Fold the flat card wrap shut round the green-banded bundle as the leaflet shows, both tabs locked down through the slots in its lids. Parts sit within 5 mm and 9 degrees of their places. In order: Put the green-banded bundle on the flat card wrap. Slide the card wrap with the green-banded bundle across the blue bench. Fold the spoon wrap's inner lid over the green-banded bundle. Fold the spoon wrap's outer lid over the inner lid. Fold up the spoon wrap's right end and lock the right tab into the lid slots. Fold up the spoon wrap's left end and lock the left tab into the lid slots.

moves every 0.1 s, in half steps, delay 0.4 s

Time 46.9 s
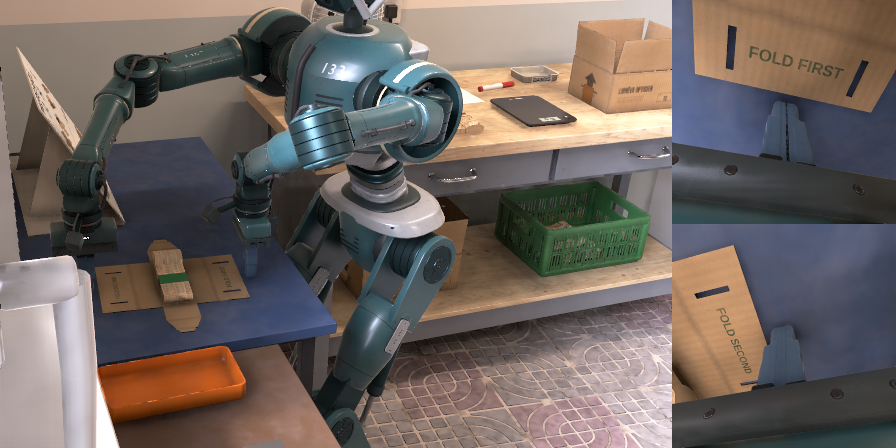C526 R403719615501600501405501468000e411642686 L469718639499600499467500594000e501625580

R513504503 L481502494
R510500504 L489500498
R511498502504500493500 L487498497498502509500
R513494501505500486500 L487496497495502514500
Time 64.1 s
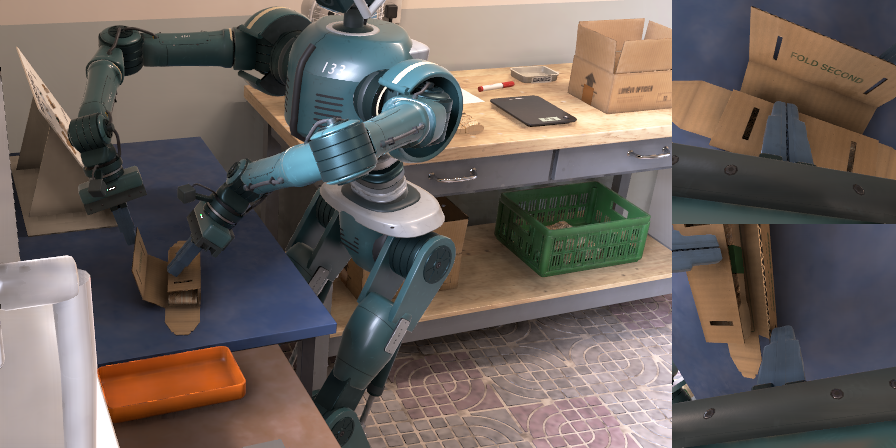C526 R419704635532595496410529469000e399636712 L436707619440578483471499596000e510628575

R566476513487510499500
R590504513483502498500
R591524511480500498500e496504526
R577550509480500498500
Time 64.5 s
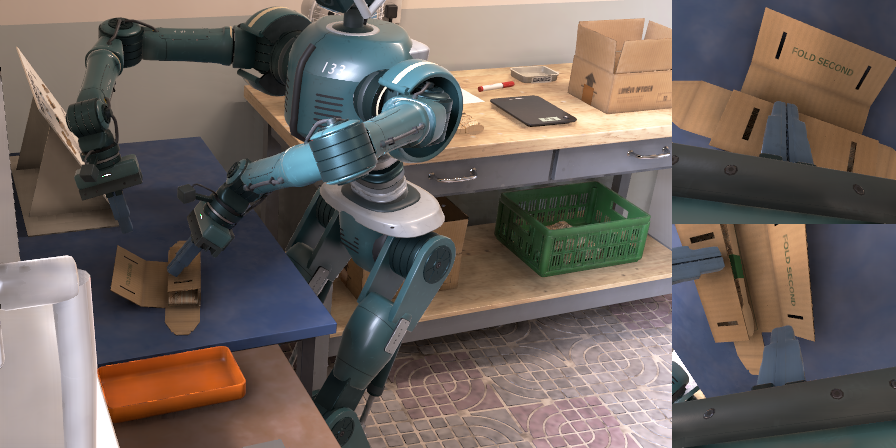C526 R417696636530595491406527480000e398632715 L436707619440578483471499596000e510628575

R559566506481500497500
R533560505489500498500
R511540502 L504504501
R501518498 L507496501
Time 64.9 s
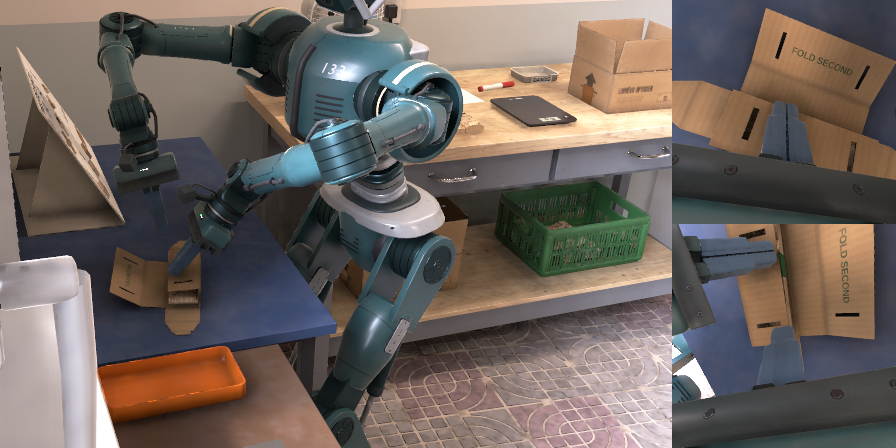C526 R435698638530593479406525478000e397631722 L436707619439578483471499596000e510628575

R498506499 L513488501501502498500
L528486498500516500500
L542492494500526500500
L532506496500522500500e548508478
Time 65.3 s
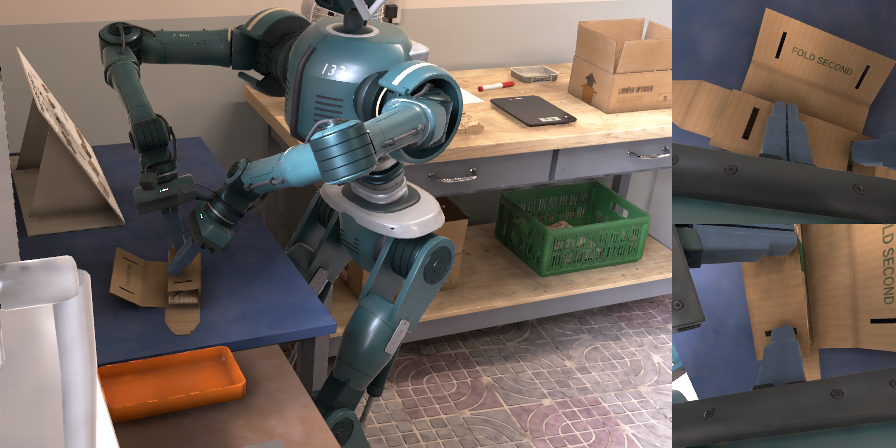C526 R441708639530591472406524477000e397637723 L437707620440578483471499596000e510628575

R497498497 L514518499e525530487
R486470495506500505500 L502518501e504522495
R470438492511502509500 Le501512498
R447428488514502512500
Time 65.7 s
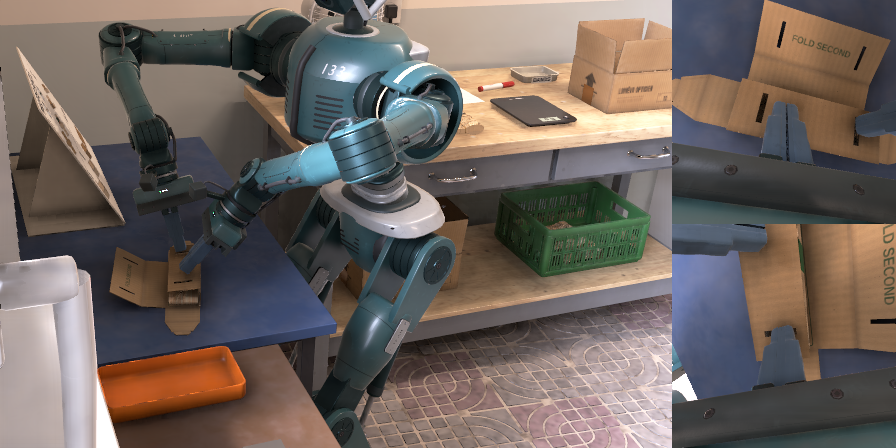C526 R441708639530591472406524477000e397637723 L443705619438578490482499598000e517626572

R427446486515502513500
R410468485515502513500
R404490485514502512500
R406514489514502512500
